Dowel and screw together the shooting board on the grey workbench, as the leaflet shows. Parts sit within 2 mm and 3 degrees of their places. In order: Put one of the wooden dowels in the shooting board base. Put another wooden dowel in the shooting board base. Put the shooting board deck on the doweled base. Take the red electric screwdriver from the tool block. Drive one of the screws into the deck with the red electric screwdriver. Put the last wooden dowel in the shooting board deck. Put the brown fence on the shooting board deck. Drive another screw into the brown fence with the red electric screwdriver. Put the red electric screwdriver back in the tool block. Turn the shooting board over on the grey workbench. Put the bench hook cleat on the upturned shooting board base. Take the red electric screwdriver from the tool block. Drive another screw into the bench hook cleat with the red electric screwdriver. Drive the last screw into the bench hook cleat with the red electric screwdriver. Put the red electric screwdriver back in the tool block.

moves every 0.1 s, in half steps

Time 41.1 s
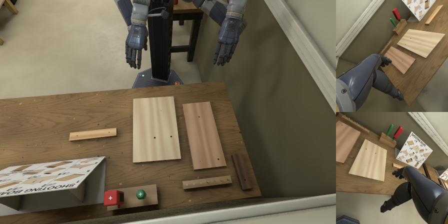C562 R472647399500600500476500403096t515488623i521606624m504606625r487607622l472604602e460661461 L556633396500600500524500597096t515512623i521394624m504394625r487393622l472396602e589645455

R498498504 L498498504
hold
R498498501 L498502504500498500500
L501506507503496500500
L503512510505494503500e503502513
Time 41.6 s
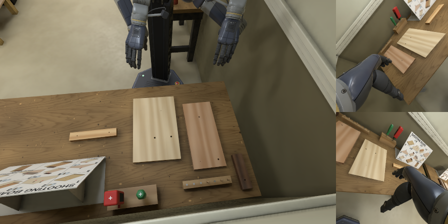C562 R472647399500600500476500403096t515488623i521606624m504606625r487607622l472604602e460661461 L556634397499600501523499597096t515512623i521394624m504394625r487393622l472396602e589646456

L504516515508492504500e507504521
L505522519509490505500e506506523
L505526522511488507500e506508529
L506530526514486507500e504508533
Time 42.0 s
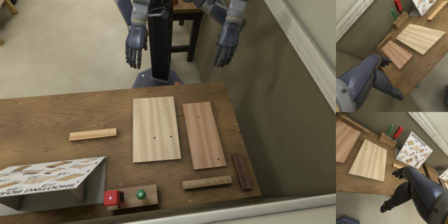C562 R472647399500600500476500403096t515488623i521606624m504606625r487607622l472604602e460661461 L558640401494599509514492599096t515512623i521394624m504394625r487393622l472396602e590647461

L507536530516484507500e505508537
R498500504 L505540535518482509500e504510543
L503544539519480510500e503512547
L503546544521478513500e501512551
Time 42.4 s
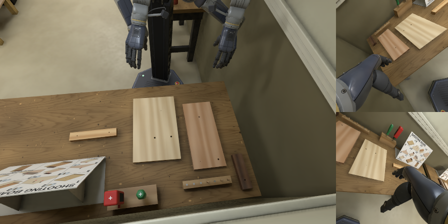C562 R472647399500600500476500403096t515488623i521606624m504606625r487607622l472604602e460661461 L559650409484596522501478598096t515512623i521394624m504394625r487393622l472396602e591649471

L500548550523474515500e499512555
L495550554524472516500e494514559
L492552556527470517500e491514562
L486552558528470518500e487514563
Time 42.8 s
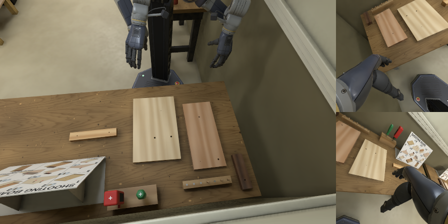C562 R472647399500600500476500403096t515488623i521606624m504606625r487607622l472604602e460661461 L557661421465587534484459590096t515512623i521394624m504394625r487393622l472396602e589652484

L480550563528470521500e481514565
L475548564528468521500e475516567
L468546565529468523500e470516567
L463544565528472524500e464518566
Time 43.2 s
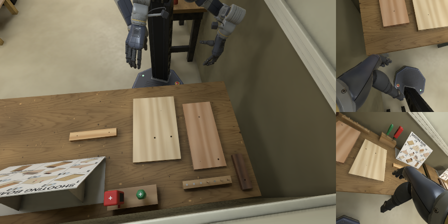C562 R472647399500600500476500403096t515488623i521606624m504606625r487607622l472604602e460661461 L551670434445573540475440575096t515512623i521394624m504394625r487393622l472396602e583656499

L459542563525476524500e459520563
L456538560523480525500e450522559
L452534555519486526500e444524554
L447532549512492524500
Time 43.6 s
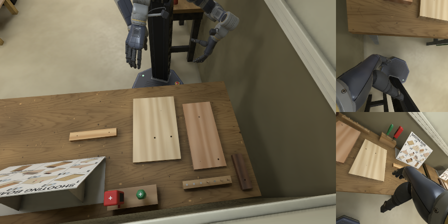C562 R472647399500600500476500403096t515488623i521606624m504606625r487607622l472604602e460661461 L539679448424551541479422559096t515512623i521394624m504394625r487393622l472396602e572662513

L444528542505498525500
L441522533500502526500e427528531
L441518523495506525500e424530521
L439512514488508523500e422530513
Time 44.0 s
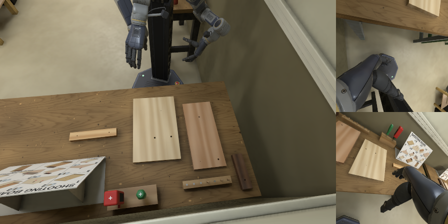C562 R472647399499600500476500403096t515488623i521606624m504606625r487607622l472604602e460661461 L525684454416535542496420560096t515512623i521394624m504394625r487393622l472396602e555668521

L437506505482508522500e421530505
L439498496479506522500e422530497
L443492487475506520500e425528487
L447488479470508517500e427528477
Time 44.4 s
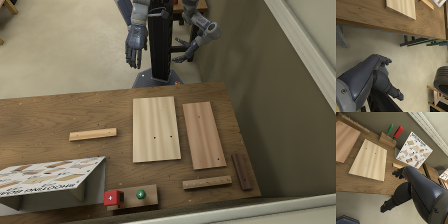C562 R472647399500600500476500403096t515488623i521606624m504606625r487607622l472604602e460661461 L513683452413529541510430571096t515512623i521394624m504394625r487393622l472396602e538674520

L453482471467508514500e432526468
L459478463465506511500e440524462
L467476460464506507500e447522455
L476474458461506503500e456522450
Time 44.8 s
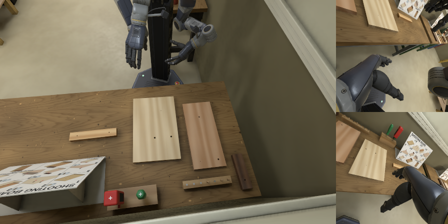C562 R472647399499600500476500403096t515488623i521606624m504606625r487607622l472604602e460661461 L504678442413533537521456587096t515512623i521394624m504394625r487393622l472396602e524680512

L484472456460506499500e465520448
L491470455461506496500e473518445
L499470454460506492500e483516444
L506472456460506489500e492514447
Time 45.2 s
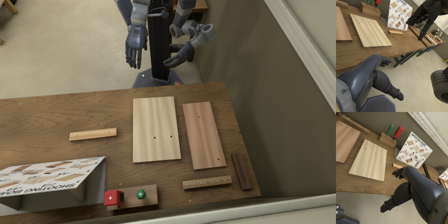C562 R472647399500600500476500403096t515488623i521606624m504606625r487607622l472604602e460661461 L503673432417548529524483596096t515512623i521394624m504394625r487393622l472396602e518684499

L512476461462504485500e501512448
L519478463463504481500e508510450
L523478468467504478500e516508453
L527482470468506477500e522506458
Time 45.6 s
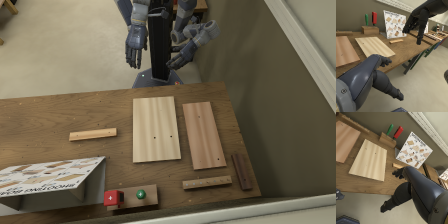C562 R472647399500600500476500403096t515488623i521606624m504606625r487607622l472604602e460661461 L508669423427566517527505596096t515512623i521394624m504394625r487393622l472396602e520686488

L531486475471506475500
L535488479476504474500
L536490483477504472500e535500473
L537494488479504471500e540500482
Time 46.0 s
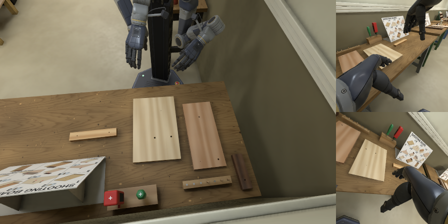C562 R472647399500600500476500403096t515488623i521606624m504606625r487607622l472604602e460661461 L517667417443582506533516593096t515512623i521394624m504394625r487393622l472396602e527687481

L541496490483504470500e543498486
L539498494486506470500e542496488
L537502498490506472500e540494495
L538504502491504474500e538494499
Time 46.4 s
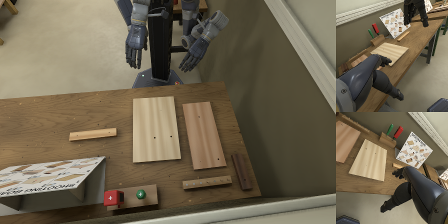C562 R472647399500600500476500403096t515488623i521606624m504606625r487607622l472604602e460661461 L527668416463593500541517590096t515512623i521394624m504394625r487393622l472396602e536686479

L537504503492504475500e537494503
L536504506495504475500e535494505
L535504508496504477500e532492507
L530506509498504478500e529492510
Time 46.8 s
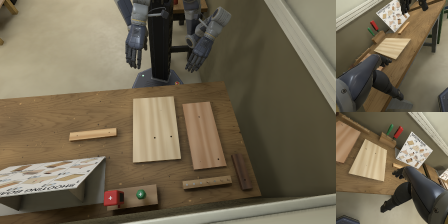C562 R472647399500600500476500403096t515488623i521606624m504606625r487607622l472604602e460661461 L535669416478598497546513588096t515512623i521394624m504394625r487393622l472396602e544685480

L527506511500504482500e527492511
L526506512502504483500e526494512
L523506512500504484500e523494512
L520506512501504486500e517494512
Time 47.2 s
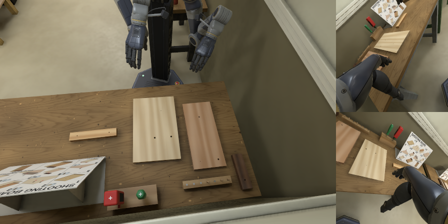C562 R472647399500600500476500403096t515488623i521606624m504606625r487607622l472604602e460661461 L542671419492600498550505586096t515512623i521394624m504394625r487393622l472396602e549683483

L516504510501502489500e516494510
L513504510501502492500e513496510
L510504510502502493500e511496507
L508502506e508496504
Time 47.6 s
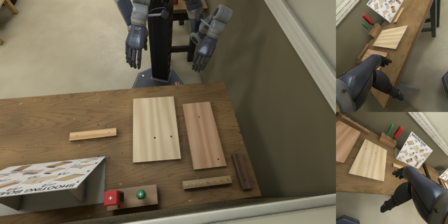C562 R472647399500600500476500403096t515488623i521606624m504606625r487607622l472604602e460661461 L545673420499600500552501586096t515512623i521394624m504394625r487393622l472396602e551682485

L504500505500500497500e505498503
hold
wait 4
L498498504
hold
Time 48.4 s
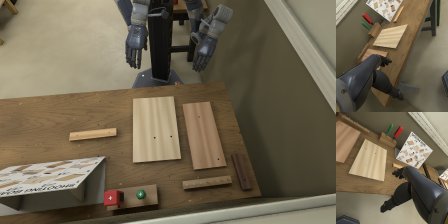C562 R472647399500600500476500403096t515488623i521606624m504606625r487607622l472604602e460661461 L546673421499600500552500586096t515512623i521394624m504394625r487393622l472396602e552682485

L498498504
hold
hold
B501500502
B504499508
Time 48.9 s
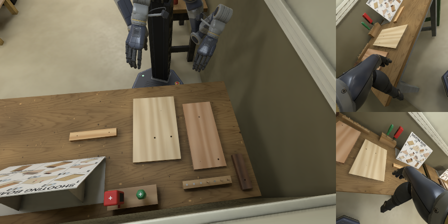C562 R472647399500600500476500403096t515488623i521606624m504606625r487607622l472604602e460661461 L546673421499600500551500586096t515512623i521394624m504394625r487393622l472396602e552682485

B508497517
B512496526
B516495534
B520494542
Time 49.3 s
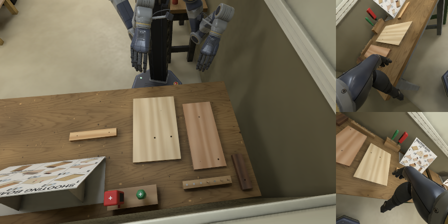C562 R479647394500600500485500401096t515488623i521606624m504606625r487607622l472604602e461661455 L550673422499600500544500590096t515512623i521394624m504394625r487393622l472396602e551682486

B524493550
B527492556
B530491562
B533491568
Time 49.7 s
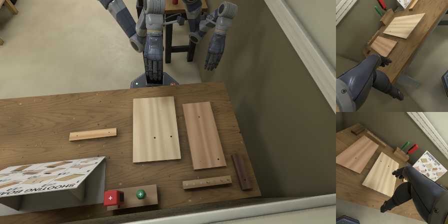C562 R492647385499600500500500400096t515488623i521606624m504606625r487607622l472604602e465661442 L558673424499600500529500596096t515512623i521394624m504394625r487393622l472396602e549682488

B535491573
B536490576
B537490578
B539490579
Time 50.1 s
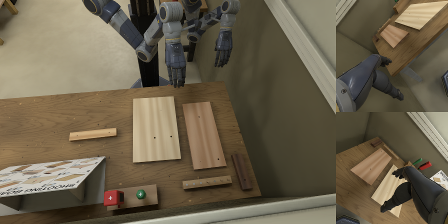C562 R517647376499600500526500404096t515488623i521606624m504606625r487607622l472604602e474661425 L570673430499600500503500600096t515512623i521394624m504394625r487393622l472396602e545682490

B539490580
B538490580
B538490579
B537490577
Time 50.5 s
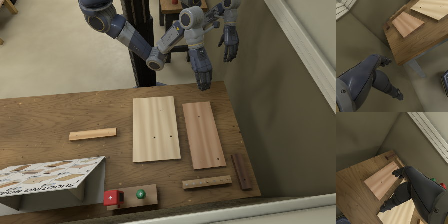C562 R541647373499600500549500413096t515488623i521606624m504606625r487607622l472604602e488661411 L580673439500600499479500598096t515512623i521394624m504394625r487393622l472396602e541682490

B535490573
B532491568
B530491563
B528492558
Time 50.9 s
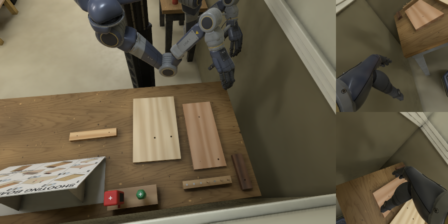C562 R562647375499600500566500425096t515488623i521606624m504606625r487607622l472604602e503661401 L586673448500600499459500591096t515512623i521394624m504394625r487393622l472396602e537682490

B525493551
B521494543
B516495535
B512496527
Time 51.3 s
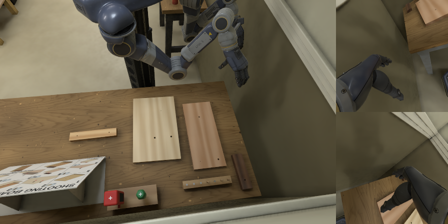C562 R574647379499600500575500434096t515488623i521606624m504606625r487607622l472604602e513661397 L589673454500600499448500585096t515512623i521394624m504394625r487393622l472396602e535682490

B509497519
B505498510
hold
hold
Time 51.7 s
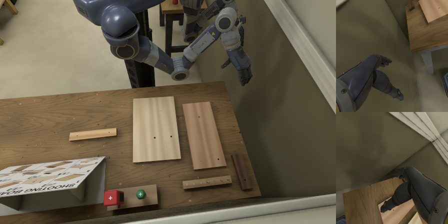C562 R576647380500600500577500436096t515488623i521606624m504606625r487607622l472604602e516661396 L590673455500600499446500584096t515512623i521394624m504394625r487393622l472396602e534682489

hold
hold
hold
hold
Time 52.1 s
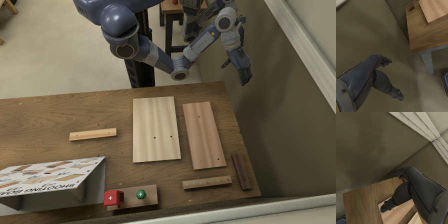C562 R576647380500600500577500436096t515488623i521606624m504606625r487607622l472604602e516661396 L589673455500600499446500584096t515512623i521394624m504394625r487393622l472396602e534682489

Ri499500500m500493500r500499500
Ri497500500m500467494r500480501l501492504
Ri495500500m501444473r501448487l503463506
Ri495500500m502448456r502436457l507439486
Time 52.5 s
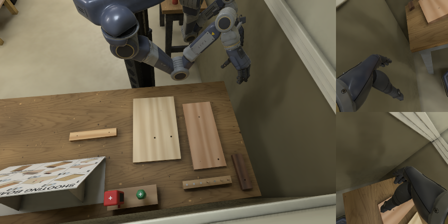C562 R576647380500600500577500436080t515488623i517605624m505561611r488570618l473582609e516661396 L589673455500600499446500584096t515512623i521394624m504394625r487393622l472396602e534682489

Rm501470460r502456447l507444457
Rr502484459l505472452
Rm501498492r501498485l501496470
Rm501499494r500500498l500501493
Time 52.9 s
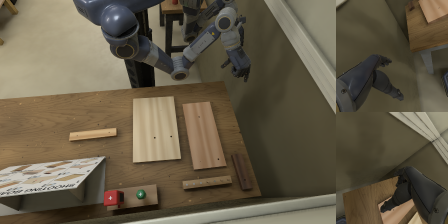C562 R576647380500600500577500436072t515488623i515605624m506544578r490540569l479539561e516661396 L589673455500600499446500584096t515512623i521394624m504394625r487393622l472396602e534682489

Rr500500498l500500498
Rm500500497r500501497l500500498
R500498497l500500498
R508494494497498497500r500500498
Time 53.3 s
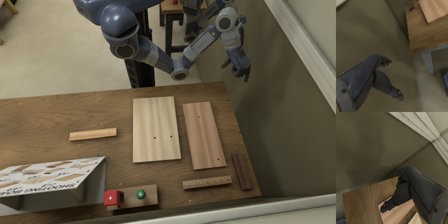C562 R577647379500600499577500436072t515488623i515605624m506543574r490540567l479539560e516661396 L589673455500600499446500584096t515512623i521394624m504394625r487393622l472396602e534682489

R517490486495496497500e508496478
R526488478493494495500e512494461
R534486469492492494500e511492454
R539486462489490493500e511490447
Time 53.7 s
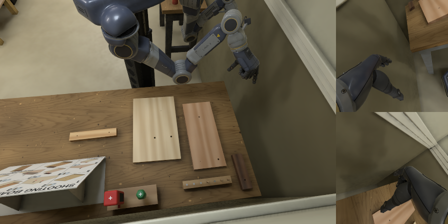C562 R584644374504600494580493440072t515488623i515605624m506543574r490540566l479539560e518659389 L589673455500600499446500584096t515512623i521394624m504394625r487393622l472396602e534682489

R543486454486490493500e510488437
R545490447486490493500e507488430
R544498437488490495500e502486421
R540504426487490497500e495482413
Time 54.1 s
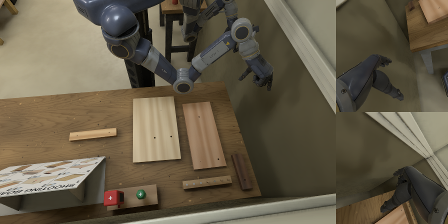C562 R595643361508598484584485448072t515488623i515605624m506543574r490540566l479539560e520656373 L590673455500600499446500584096t515512623i521394624m504394625r487393622l472396602e534682489

R535512414488492502500e489480408
R528522402490496503500e481480404
R516534391493498504500e469480403
R503542381495500507500e458478405
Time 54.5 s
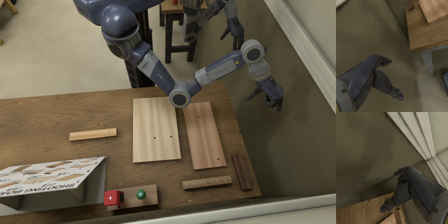C562 R601648341505597477586484451072t515488623i515605624m506543574r490540566l479539560e516651353 L590673455500600499446500584096t515512623i521394624m504394625r487393622l472396602e534682489

R489550371498504507500e452476410
R474554365501508507500e446478415
R459558365502510509500e441478422
R446556366505512509500e439478429
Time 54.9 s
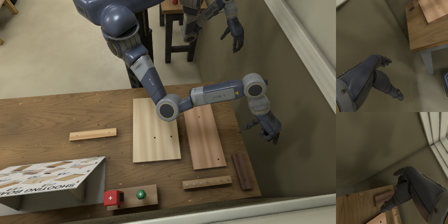C562 R595662309495597477584491446072t515488623i515605624m506543574r490540566l479539560e505646334 L589673455500600499446500584096t515512623i521394624m504394625r487393622l472396602e534682489

R435554372506516508500e437478440
R430550381505516506500e441480450
R429544395504516505500e444482458
R432538411504514505500e452486467
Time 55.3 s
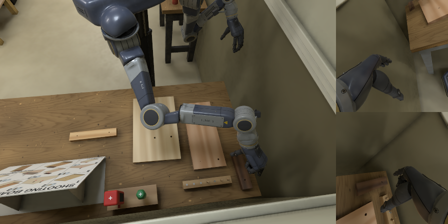C562 R580672283488598482576498436072t515488623i515605624m506543574r490540566l479539560e491642322 L589673455500600499446500584096t515512623i521394624m504394625r487393622l472396602e534682489

R440530428504512502500e460488476
R453520446503510500500e469488484
R465514464501508502500e481492490
R482506484e493496495
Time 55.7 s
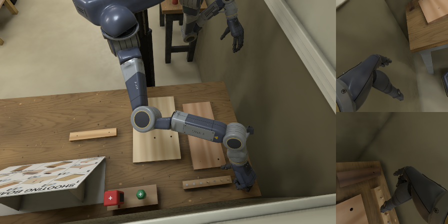C562 R571677273486598485572500431072t515488623i515605624m506543574r490540566l479539560e484639318 L589672455500600499446500584096t515512623i521394624m504394625r487393622l472396602e534682489

R495500497500502500500
R498498501
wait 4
R497498503
hold
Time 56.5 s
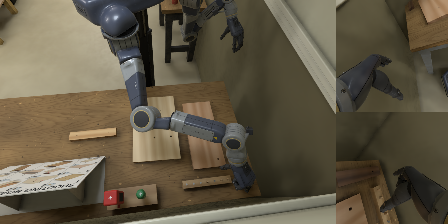C562 R571677272485598485572500430072t515488623i515605624m506543574r490540566l479539560e484639318 L589673455500600499446500584096t515512623i521394624m504394625r487393622l472396602e534682489

R497498503
hold
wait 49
R497514500500498500500t500504501i500491502
R496530498t500512501i500483499
